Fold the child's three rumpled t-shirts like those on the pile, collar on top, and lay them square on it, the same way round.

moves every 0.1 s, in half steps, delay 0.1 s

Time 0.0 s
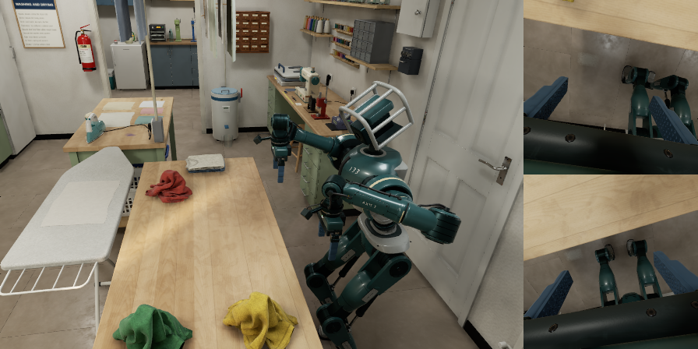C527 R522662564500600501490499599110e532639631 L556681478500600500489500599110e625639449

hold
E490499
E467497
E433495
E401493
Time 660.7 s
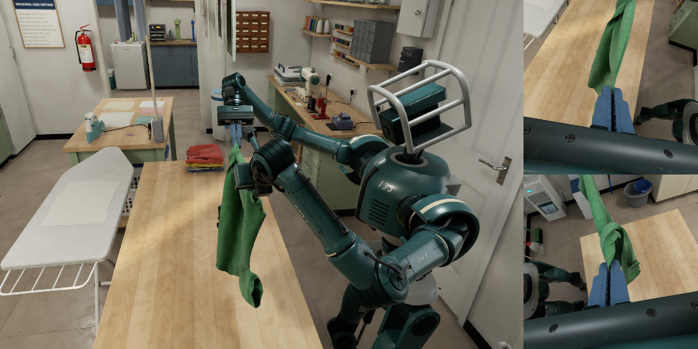C527 R484606498507570429400500490003e525617571 L496605438480567571596500527002e557619374

hold
hold
hold
hold
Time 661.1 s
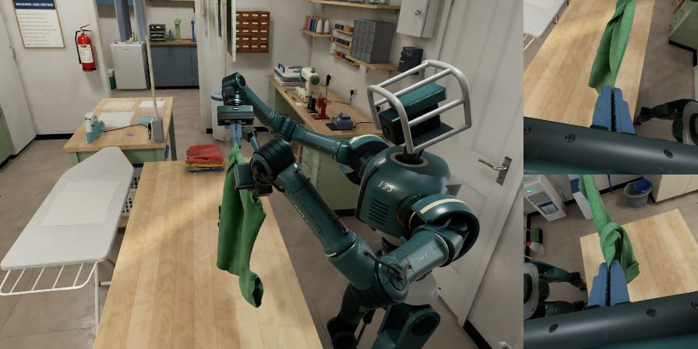C527 R484606498507570429400500490003e525617571 L496605438480567571596500527002e557619374

hold
hold
hold
hold
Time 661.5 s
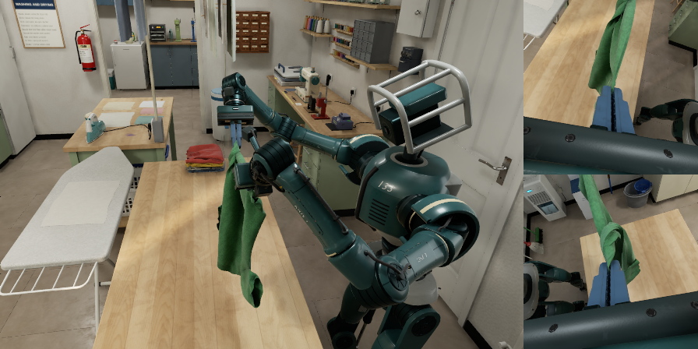C527 R484606498507570429400500490003e525617571 L496605438480567571596500527002e557619374

hold
hold
hold
hold
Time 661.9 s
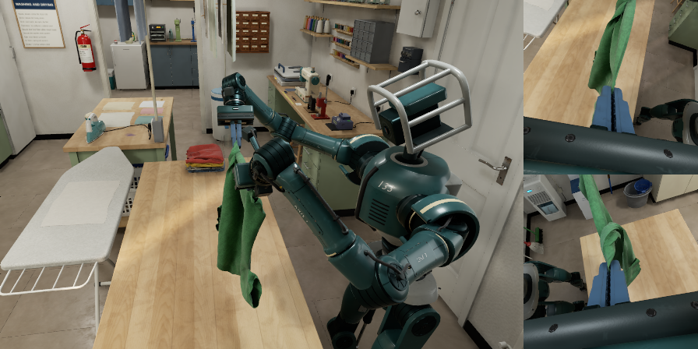C527 R484606498507570429400500490003e525617571 L496605438480567571596500527002e557619374

hold
hold
hold
hold
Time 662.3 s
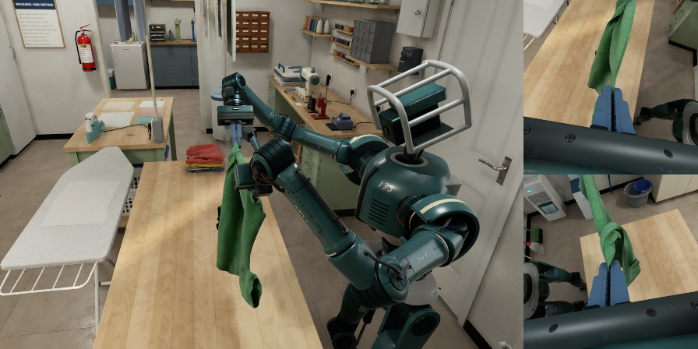C527 R484606498507570429400500490003e525617571 L496605438480567571596500527002e557619374

hold
hold
hold
hold
